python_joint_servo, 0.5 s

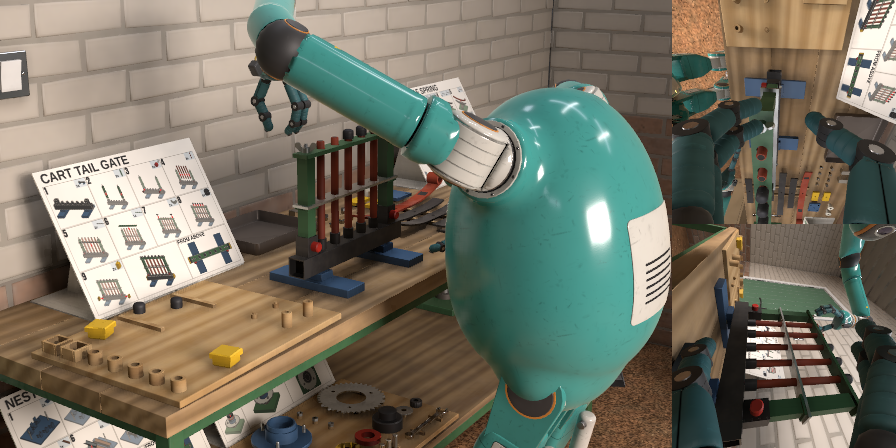R joints 68 79 -124 115 46 71 -10, 287 -174 963, 23 95 21, -24 -16 96, 126, tips 0 -75 146, 12 74 147, -12 74 147. L joints 119 58 -83 84 -62 99 54, 464 158 1191, -1 -1 -100, 100 3 -1, 40, tips 0 29 145, 12 -28 146, -12 -28 146. Torso joints 488. Base. Camera -721 1568 1523, 58 -77 -28, -80 -60 -1
right.servo_j([1.190, 1.378, -2.172, 2.006, 0.796, 1.236, -0.175])
right.gripper.move(0.126)
right.move_thumb(0.000, -0.075, 0.146)
right.move_index(0.012, 0.074, 0.147)
right.move_middle(-0.012, 0.074, 0.147)
left.servo_j([2.082, 1.012, -1.457, 1.466, -1.079, 1.736, 0.946])
left.gripper.move(0.040)
left.move_thumb(0.000, 0.029, 0.145)
left.move_index(0.012, -0.028, 0.146)
left.move_middle(-0.012, -0.028, 0.146)
torso.move(0.488)
base.move(0.000, 0.000, 0.000)

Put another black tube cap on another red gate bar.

right.servo_j([1.191, 1.379, -2.172, 2.007, 0.796, 1.235, -0.176])
left.servo_j([1.953, 1.154, -1.478, 1.491, -1.181, 1.679, 0.770])
left.move_thumb(0.000, 0.028, 0.145)
left.move_index(0.012, -0.029, 0.146)
